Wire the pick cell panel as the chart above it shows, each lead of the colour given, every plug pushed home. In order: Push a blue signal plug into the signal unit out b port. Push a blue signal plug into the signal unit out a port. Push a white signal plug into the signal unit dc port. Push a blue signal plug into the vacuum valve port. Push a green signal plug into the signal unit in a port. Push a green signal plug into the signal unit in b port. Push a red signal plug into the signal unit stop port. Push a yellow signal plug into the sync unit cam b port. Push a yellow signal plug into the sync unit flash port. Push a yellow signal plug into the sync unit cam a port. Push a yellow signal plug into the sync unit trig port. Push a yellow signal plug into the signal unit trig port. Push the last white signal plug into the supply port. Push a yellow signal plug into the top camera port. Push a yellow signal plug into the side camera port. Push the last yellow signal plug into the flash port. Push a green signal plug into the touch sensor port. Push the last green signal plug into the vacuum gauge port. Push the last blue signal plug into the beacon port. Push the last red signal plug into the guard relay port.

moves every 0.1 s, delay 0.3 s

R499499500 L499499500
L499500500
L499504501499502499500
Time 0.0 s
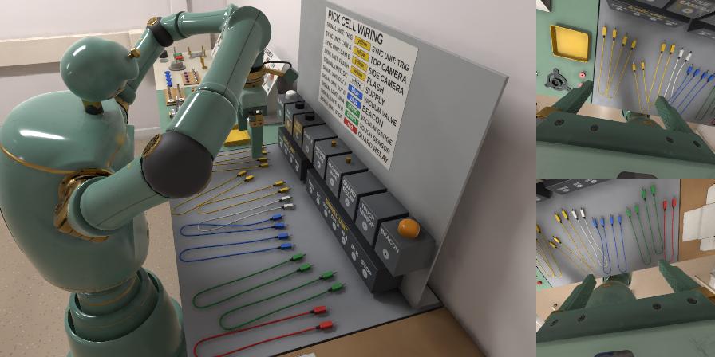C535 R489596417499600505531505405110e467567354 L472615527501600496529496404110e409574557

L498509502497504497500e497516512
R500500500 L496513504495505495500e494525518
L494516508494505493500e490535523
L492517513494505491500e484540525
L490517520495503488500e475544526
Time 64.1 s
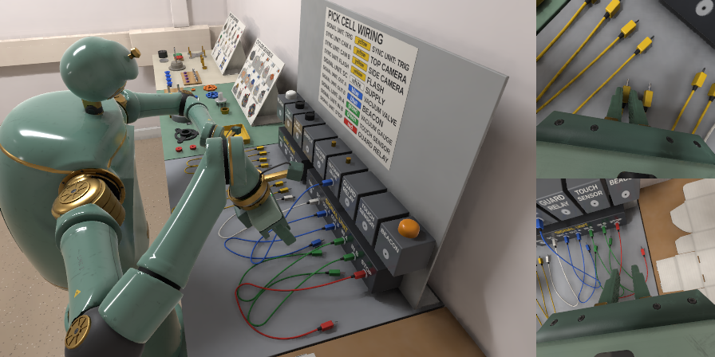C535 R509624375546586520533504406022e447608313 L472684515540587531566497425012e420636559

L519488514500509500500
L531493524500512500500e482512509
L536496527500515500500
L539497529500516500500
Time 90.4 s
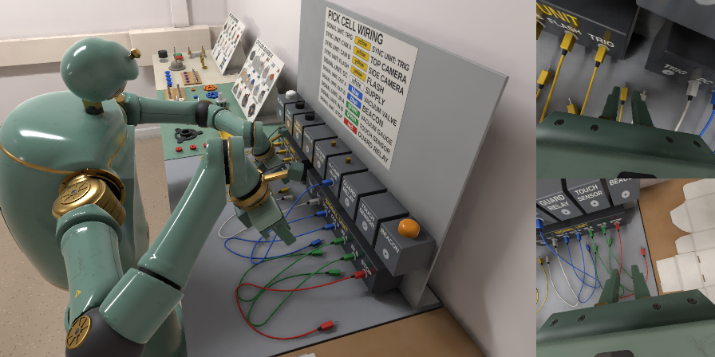C535 R509624375546586520533504406022e447608313 L511674492547587517539497408022e442635536

L500504500500499500507
L500509500500498500500
L500515499500497500500
L501518500500496499500
L500517500
L500514499
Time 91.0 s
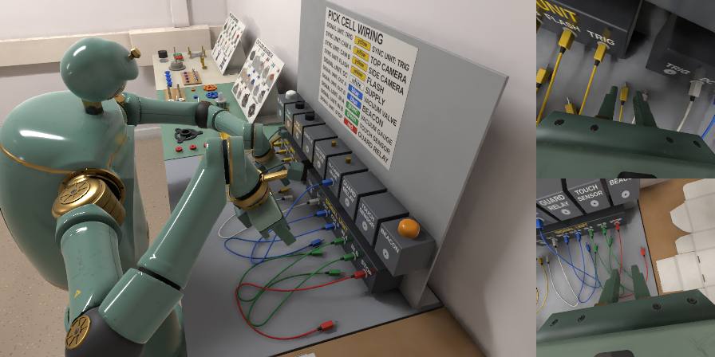C535 R509624375546586520533504406022e447608313 L511676492547587517540497408029e442637535

L500509500
L500505500
hold
hold
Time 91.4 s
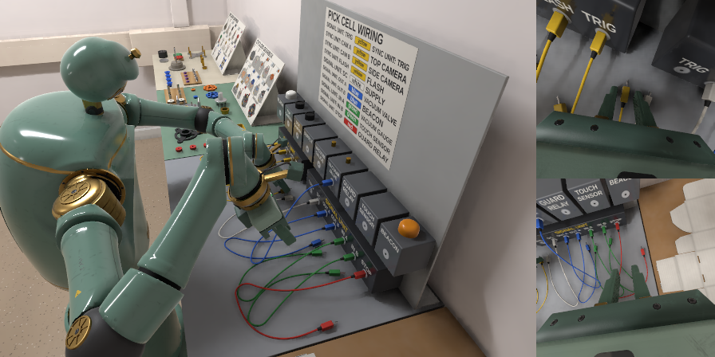C535 R509624375546586520533504406022e447608313 L511683492547586519543496410029e441640534

L499499500500500500471
hold
hold
hold
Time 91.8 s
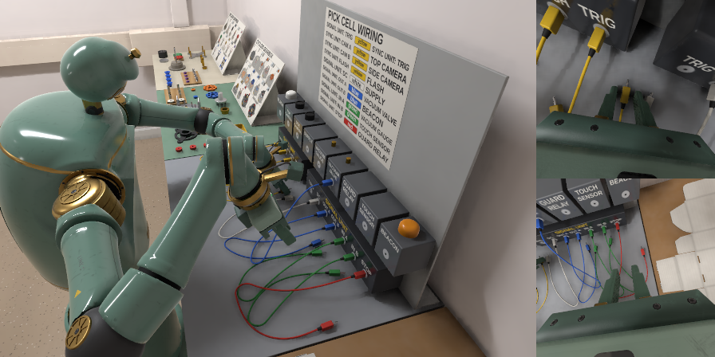C535 R509624375546586520533504406022e447608313 L511685492547586519543496410027e441641534

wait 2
L494498497
L488494494
L486486490
L491479485500501501500
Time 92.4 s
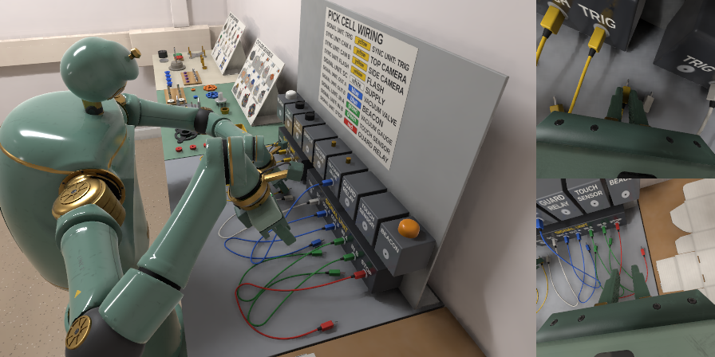C535 R509624375546586520533504406022e447608313 L511685492547586519543496410012e441641534

L510481478500506501500
L528487474500512500500
L532493477500512500500
L527495483500510499500
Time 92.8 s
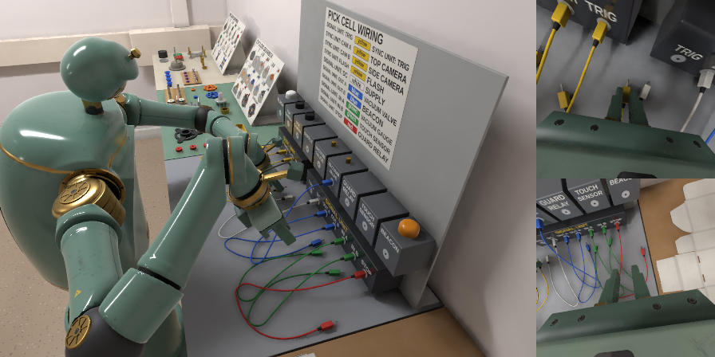C535 R509624375546586520533504406022e447608313 L507679488547586518543496410012e442639533

L521497492
L516498499
L509499501
hold
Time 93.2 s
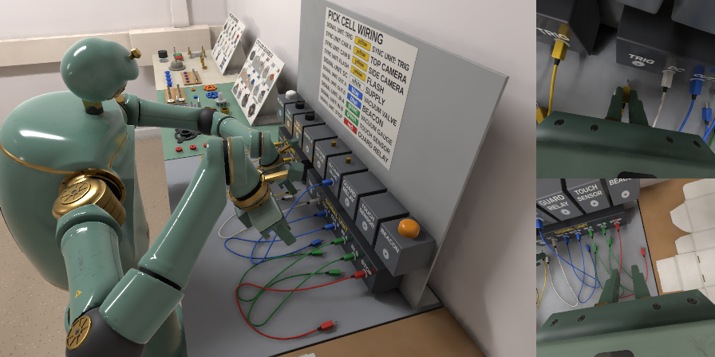C535 R509624375546586520533504406022e447608313 L518676479548587512528497404012e447637524

hold
hold
L503500502
L506500503
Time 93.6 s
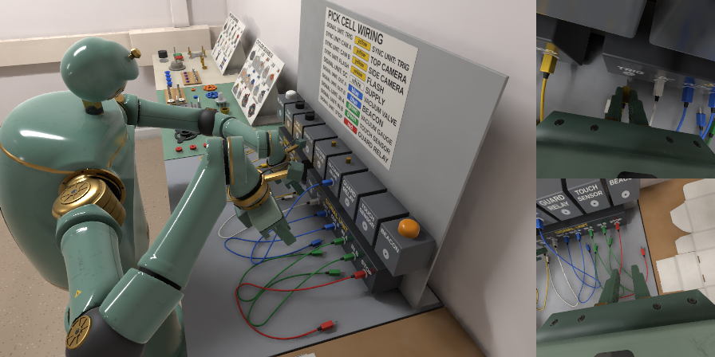C535 R509624375546586520533504406022e447608313 L523676478549587511527497404012e448636521

L508499503
L508499503
L510499503
L512499504
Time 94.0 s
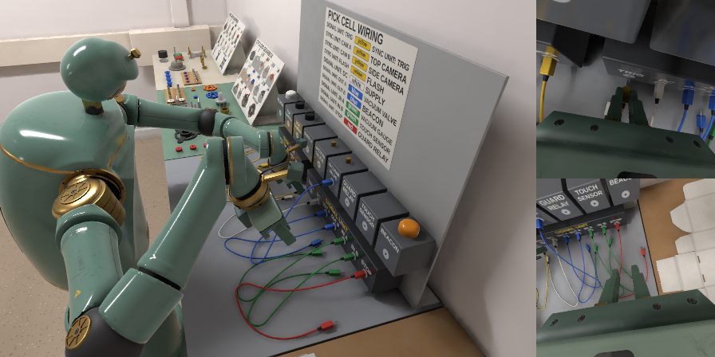C535 R509624375546586520533504406022e447608313 L524676479549587511527497404012e448636521

L511499504
L509499503
L502499501
L499499501
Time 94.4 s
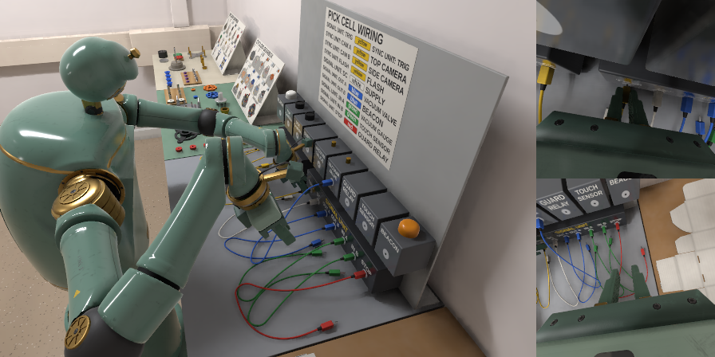C535 R508624375546586520533504406022e447608313 L528676480548587510527497404012e449635518

L498499500
L498499500
hold
hold
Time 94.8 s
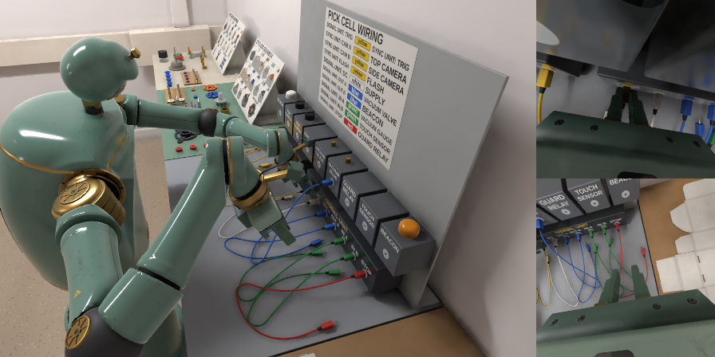C535 R509624375546586520533504406022e447608313 L529676480549587511527497404012e449635519

L498499500500500501514
L498499500500500501510
L499499500500500500500
hold
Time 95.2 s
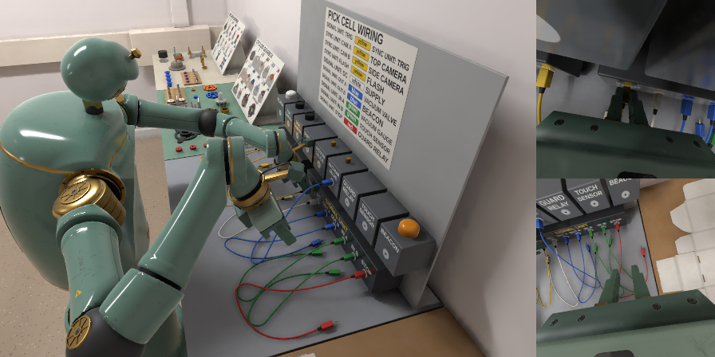C535 R509624375546586520533504406022e447608313 L528676480549587511527497404024e449635519

L499499500
L497495499
L494490499
L487486499500501500500
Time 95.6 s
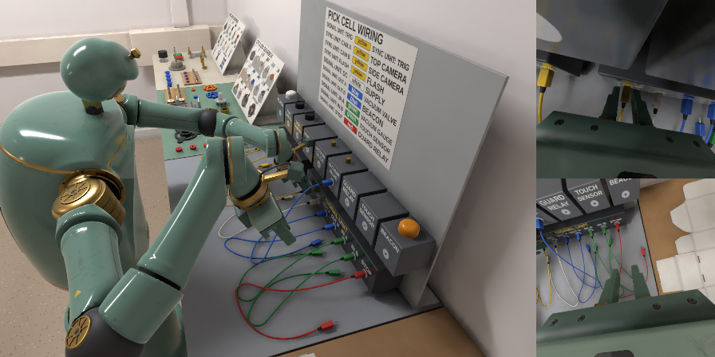C535 R509624375546586520533504406022e447608313 L528676480549587511527497404022e449635519

L480486500500502500500
L475496503500504500500
L474507506500505500500
L479510506500504500500
